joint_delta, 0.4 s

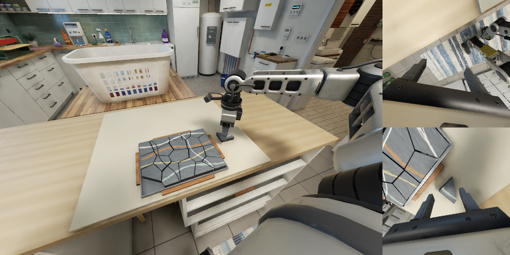R joints 108 74 -114 111 -88 82 -10, 390 -354 57, 0 0 -100, 71 -70 0, 61. L joints 133 91 -123 133 -84 97 -8, 290 341 115, 1 -1 -100, -77 -64 0, 92. Torso joints 429. Base. Head -29 40. Camera 114 -42 412, 67 -37 -64, -49 -87 0

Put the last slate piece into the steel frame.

R499500500499496499502500 B500500500
